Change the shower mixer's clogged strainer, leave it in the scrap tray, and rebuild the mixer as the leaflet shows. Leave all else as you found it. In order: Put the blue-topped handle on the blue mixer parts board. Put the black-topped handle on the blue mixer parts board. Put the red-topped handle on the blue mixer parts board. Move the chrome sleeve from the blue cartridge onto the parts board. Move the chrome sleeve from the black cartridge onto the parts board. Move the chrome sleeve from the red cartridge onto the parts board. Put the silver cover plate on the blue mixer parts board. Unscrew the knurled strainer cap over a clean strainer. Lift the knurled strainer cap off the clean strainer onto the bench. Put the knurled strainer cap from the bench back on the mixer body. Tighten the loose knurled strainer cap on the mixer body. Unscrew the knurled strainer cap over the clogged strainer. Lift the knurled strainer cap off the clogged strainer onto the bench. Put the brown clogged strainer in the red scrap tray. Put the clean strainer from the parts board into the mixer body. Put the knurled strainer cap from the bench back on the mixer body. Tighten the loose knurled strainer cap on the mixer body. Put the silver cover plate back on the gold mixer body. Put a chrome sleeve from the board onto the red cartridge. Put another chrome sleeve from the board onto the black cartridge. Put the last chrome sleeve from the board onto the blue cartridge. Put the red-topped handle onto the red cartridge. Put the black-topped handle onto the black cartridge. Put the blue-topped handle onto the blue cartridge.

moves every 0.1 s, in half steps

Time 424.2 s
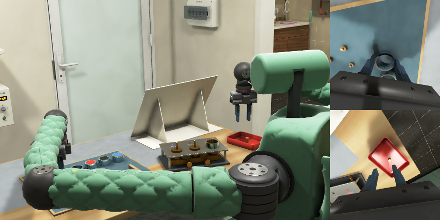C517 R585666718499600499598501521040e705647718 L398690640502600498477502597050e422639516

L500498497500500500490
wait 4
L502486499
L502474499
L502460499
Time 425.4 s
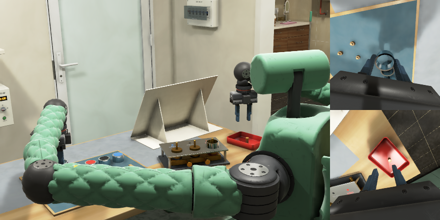C517 R585666718499600499598501521040e705647718 L399678641502600498477502597050e422634516

L539454505e502478516
Re492500506 L554464509
L567472512
L575482513e503496520
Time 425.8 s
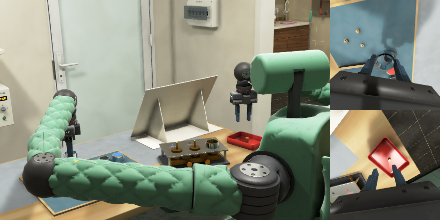C517 R585666718499600499598501521040e705647718 L410671643502600498477502597050e423631518

L577482514
L579484515
L584482514
L587480514
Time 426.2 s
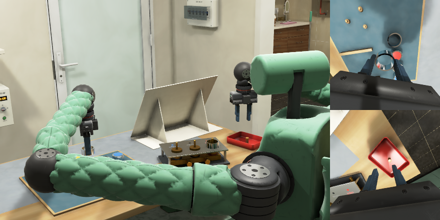C517 R585666718499600499598501521040e704647718 L426668646502600498477502597050e423629521

L585480513e504488532
L588478516
L589476517
L593480517
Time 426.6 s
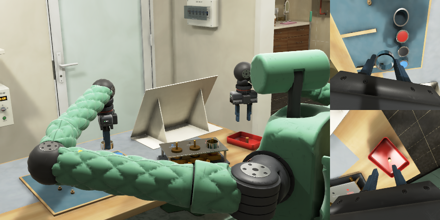C517 R585666718499600499598501521040e705647718 L444664650502600498477502597050e424626527

L591480516
L593480517e511486547
L593480517
L596484517
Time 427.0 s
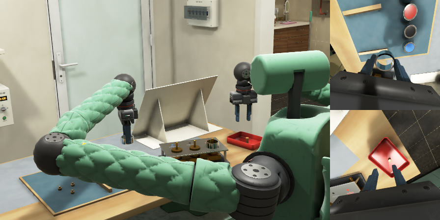C517 R585666718499600499598501521040e704647718 L464660654502600498477502597050e426622535

L595488518
L593494517
L596494517
L593496517
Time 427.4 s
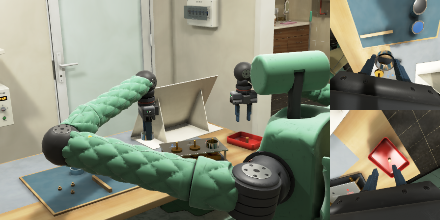C517 R585666718499600499598501521040e704647719 L483659658502600498477502597050e429620546

L592496518e522490561
L587498519
L585498518
L583500517
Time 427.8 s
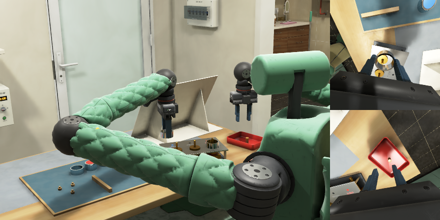C517 R585666718499600499598501521040e704647719 L502659663502600498477502597050e434617558

L578498513
L575496513
L571496514
L568502513
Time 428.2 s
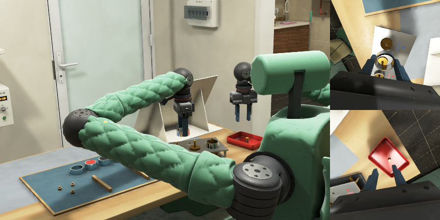C517 R585666718499600499598501521040e704647719 L517659666502600498477502597050e439616569

L561510511
L543526507
L522540503
L509544498
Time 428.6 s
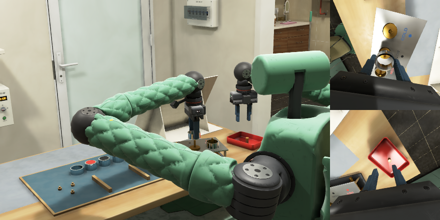C517 R585666718499600499598501521040e704647719 L527665668502600498477502597050e442618576

L503540498e500520510
L500532497
L500526497
L500516497
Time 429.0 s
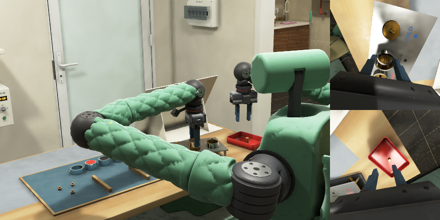C517 R585666718499600499598501521040e704646718 L527673668502600498477502597050e442621576

hold
L500496497
hold
hold
hold
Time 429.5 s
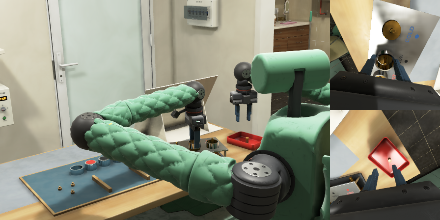C517 R585666718499600499598501521040e704646719 L527673668502600498477502597050e442622576

hold
L502498499
L503500498
L502500496
hold
L499500496
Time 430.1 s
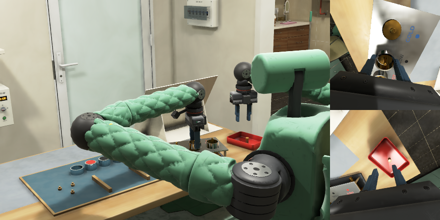C517 R585666718499600499598501521040e704646719 L527674668502600498477502597050e442622576

hold
L500502497
L502502499
L503502498
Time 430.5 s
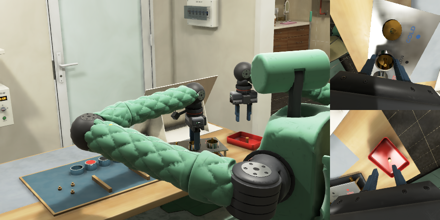C517 R585666718499600499598501521040e704646719 L527675668502600498477502597050e442622576

L502502496
L500502497
L500502497
L500502497
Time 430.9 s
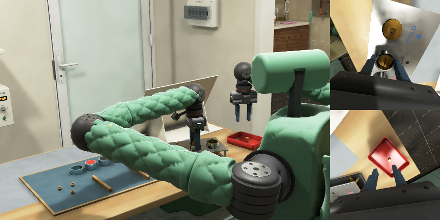C517 R585666718499600499598501521040e704646719 L527676668502600498477502597050e442623576

hold
L500498497
hold
hold
hold
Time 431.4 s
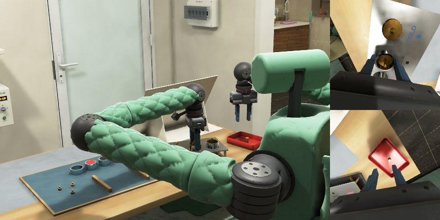C517 R585666718499600499598501521040e704646719 L527676668502600498477502597050e442623576

hold
hold
L500498497500500500519
hold
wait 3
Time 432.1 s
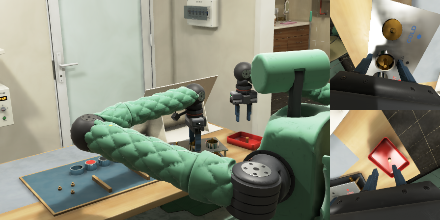C517 R585666718499600499598501521040e704646719 L527676668502600498477502597069e442623576

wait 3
L503484498
L502470499
L502460499
L499456498
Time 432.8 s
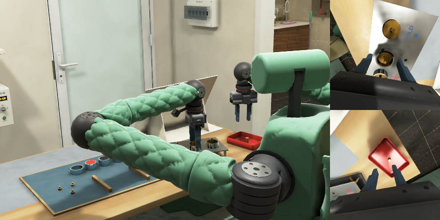C517 R585666718499600499598501521040e704646719 L527671669502600498477502597069e442621576

L498450497
L492446496
L478448494
L461456489
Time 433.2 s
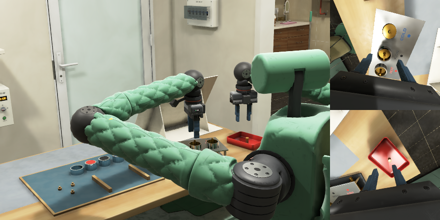C517 R585666718499600499598501521040e704646719 L525661668502600498477502597069e442616575

L445472487
L432486487
L426498486
L422500484
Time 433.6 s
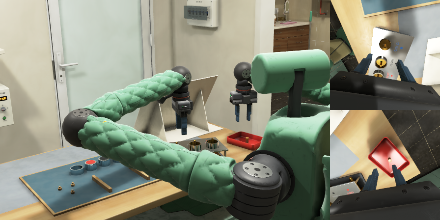C517 R585666718499600499598501521040e704646719 L512658666502600498477502597069e437616566

L417498483
L413496481
L411498480e479508450
L409500479
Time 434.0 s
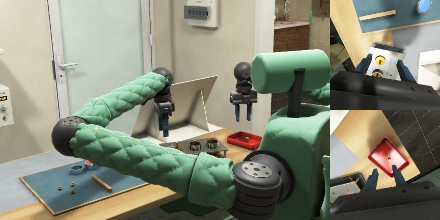C517 R585666718499600499598501521040e704647719 L494658663502600498477502597069e432618554

L410500481
L408500482
L405502482
L406502479
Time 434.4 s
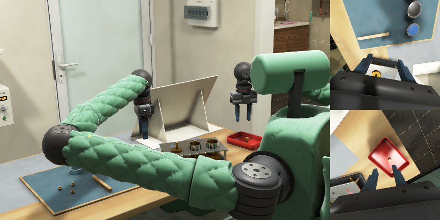C517 R585666718499600499598501521040e704647718 L474659660502600498477502597069e428621543

L407504481
L407508481e490512467
L409512484
L411514485
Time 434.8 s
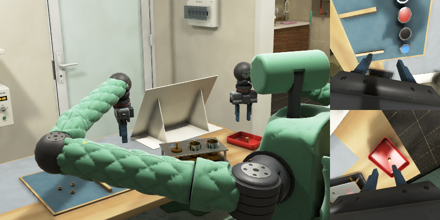C517 R585666718499600499598501521040e704647718 L455661656502600498477502597069e426623535

L411516485
L412514484
L417514483
L414514480e495512484
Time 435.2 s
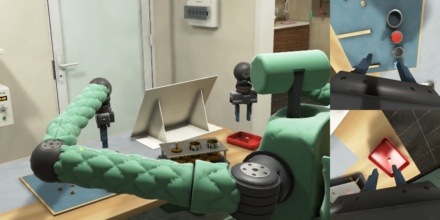C517 R585666718499600499598501521040e704647718 L437665654502600498477502597069e424627529

L417514480
L421514482
L429522486
L436526489
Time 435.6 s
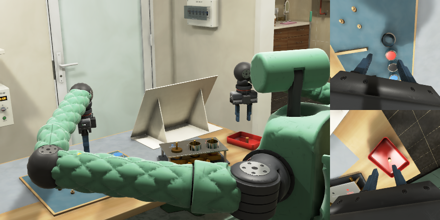C517 R585666718499600499598501521040e705646718 L420669651502600498477502597069e423629525

L453538491
L466548491e498524501
Re492500506 L481552495
L492550496
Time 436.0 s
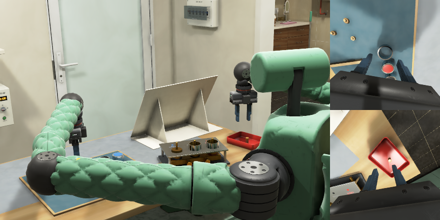C517 R585665718499600499598501521040e705646718 L412678649502600498477502597069e423633524

L499550498
L499540498
L502534496e500516507
L502526496
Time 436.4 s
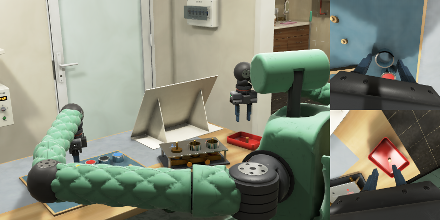C517 R585666718499600499598501521040e705646718 L411688649502600498477502597069e423638523

L500512497
hold
hold
L500496497501500502460
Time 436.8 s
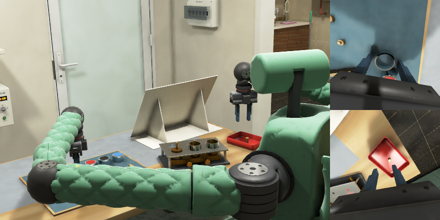C517 R585666718499600499598501521040e705647718 L411690649502600498477502597069e423639523

L500498497501500502460
L500498497500500500460
L500498497500500500460
L500498497500500500490
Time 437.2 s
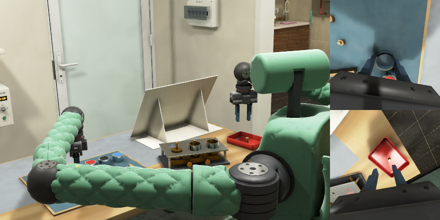C517 R585666718499600499598501521040e705646718 L411690649501600499477502597050e422639523

L500498497500500500490
L500498497500500500490
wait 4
L500486497
L500472497
L502458496
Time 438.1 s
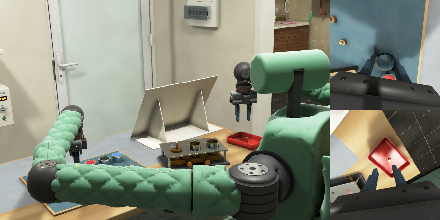C517 R585666718499600499598501521040e705647718 L411688649501600498477502597050e423638523

L505454496
L509448498
L514444499e504476515
L528446501
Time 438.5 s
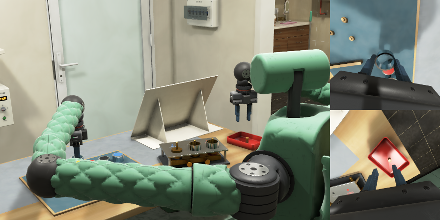C517 R585666718499600499598501521040e705647718 L413678649501600498477502597050e423633523

L545450503
L563460507
L572470508
L577476509e504490525
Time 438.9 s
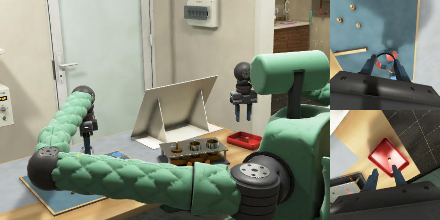C517 R585666718499600499598501521040e705647718 L424670651501600498477502597050e423629525

L582474508
L583476510
L587476511
L591474513e508486540
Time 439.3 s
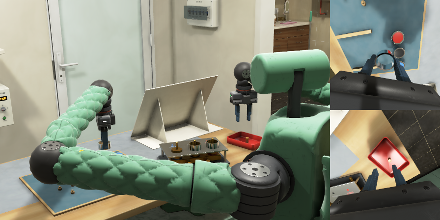C517 R585666718499600499598501521040e705647718 L442665654501600498477502597050e424627530

L591474511
L594476511
L593482512
L594482514
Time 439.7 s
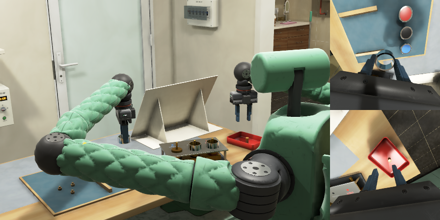C517 R585666718499600499598501521040e705646718 L461661657501600498477502597050e426623537

L593488512e515488549
L591492511
L590494512
L589494510
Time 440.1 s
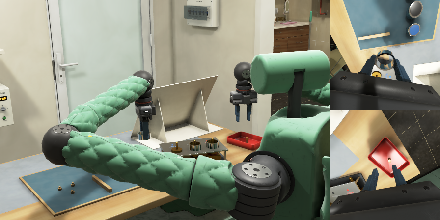C517 R585666718499600499598501521040e704647718 L480659660501600498477502597050e429620546

L586496510
L584494511
L581496511
L576500510e521494550
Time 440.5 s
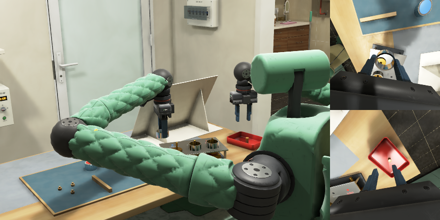C517 R585666718499600499598501521040e704647718 L498659663501600498477502597050e433618556

L568508506
L551524501
L533540500
L514546499
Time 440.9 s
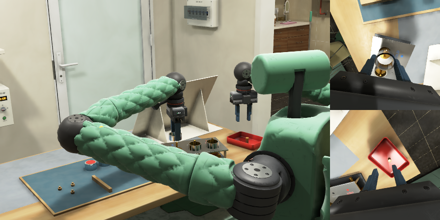C517 R585666718499600499598501521040e704647719 L509664664501600498477502597050e435619563

L503544498
L501538494
L501528494
L500514497
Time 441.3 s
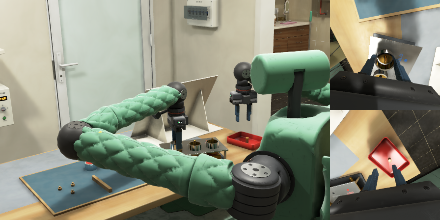C517 R585666718499600499598501521040e704647719 L509673664501600498477502597050e435624563

hold
hold
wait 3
L502498499
L502500499
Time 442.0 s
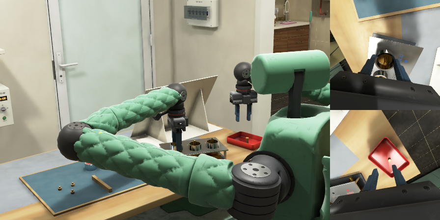C517 R585666718499600499598501521040e704647719 L509674664502600498477502597050e435625563

L500502497
hold
L500500497
L500502497
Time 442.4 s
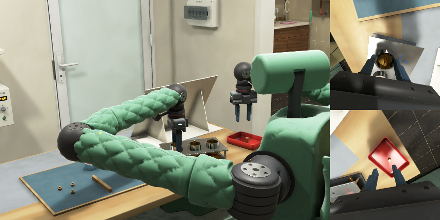C517 R585666718499600499598501521040e704647719 L509675664502600498477502597050e435625563

L500502497
L500502497
L500502497
L500502497
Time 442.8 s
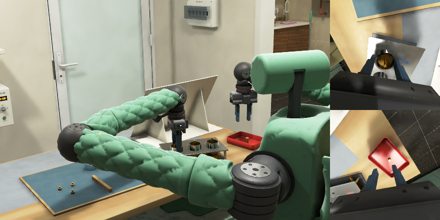C517 R585666718499600499598501521040e704647719 L509676664502600498477502597050e434626563

L500500497
L502502499
hold
L500498497
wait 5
L500498497500500500519
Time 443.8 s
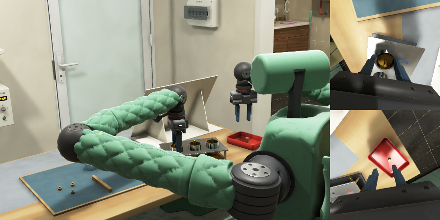C517 R585666718499600499598501521040e704647719 L509676664501600499477502597050e434626563

hold
hold
hold
hold
hold
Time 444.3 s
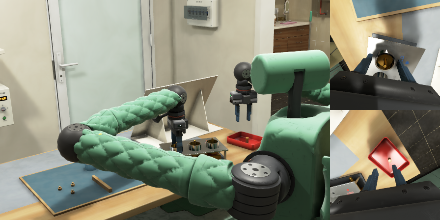C517 R585666718499600499598501521040e704647719 L509676664502600498477502597069e434626563

L503484498
L503472498
L500460497
L498454497
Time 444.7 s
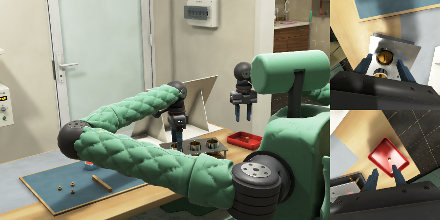C517 R585666718499600499598501521040e704647719 L509670664501600498477502597069e435624563

L495444496
L488440497
L470450498
L449466496
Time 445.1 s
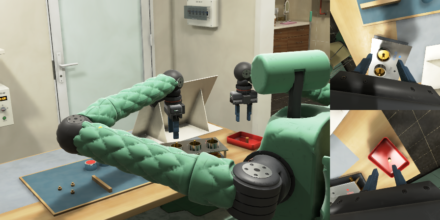C517 R585666718499600499598501521040e704647719 L505660664501600498477502597069e435619561

L431480492
L421490490
L415496487
L413498489e485510464
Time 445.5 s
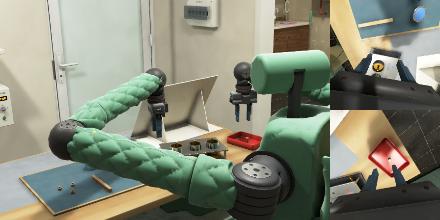C517 R585666718499600499598501521040e704647719 L488658662502600498477502597069e431620553

L410498491
L408498492
L408504492
L404508490
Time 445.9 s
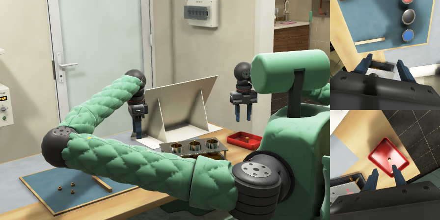C517 R585666718499600499598501521040e704646718 L468659661502600498477502597069e428622544

L407510491e491514475
L409514489
L410518491
L411522490
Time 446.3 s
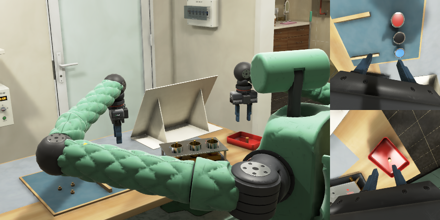C517 R585666718499600499598501521040e705646718 L449663660502600498477502597069e426625538

L410520488
L416518489e496514488
L419520489
L427526490
